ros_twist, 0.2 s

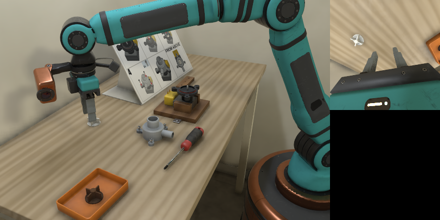R 830 295 95, -1 1 -100, -60 80 1, 44. Camera 509 1040 526, 12 -87 -48, -99 -13 0

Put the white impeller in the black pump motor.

twist: {linear: {x: 0.073, y: -0.200, z: -0.056}, angular: {x: 0.00, y: -0.03, z: 0.15}}
gripper: {position: 0.044}
